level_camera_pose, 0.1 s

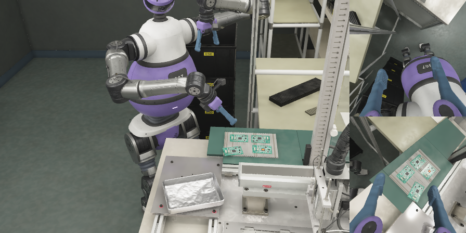R 154 826 1268, 56 80 19, 39 -5 -92, 100. L 109 687 1654, 0 100 0, -81 0 -59, 100. Camera 967, -3 54 84, 100 6 0
R538707567556580519539495408100 L527672663500600500419500441100

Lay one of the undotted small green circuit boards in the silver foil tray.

R538717555558581510519498402100
